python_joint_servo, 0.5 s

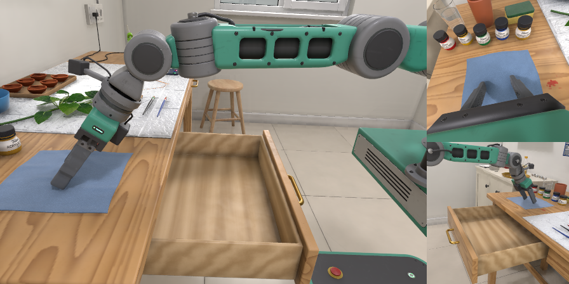R joints -98 73 2 25 0 44 0, -59 830 763, -8 60 -80, 99 14 0, 64. Torso joints 358. Camera -513 576 1056, 90 -2 -44, 0 -100 5
arm.servo_j([-1.715, 1.273, 0.035, 0.429, 0.003, 0.760, 0.002])
arm.gripper.move(0.064)
torso.move(0.358)

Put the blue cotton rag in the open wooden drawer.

arm.servo_j([-1.715, 1.242, 0.062, 0.456, 0.003, 0.735, 0.002])
arm.gripper.move(0.054)
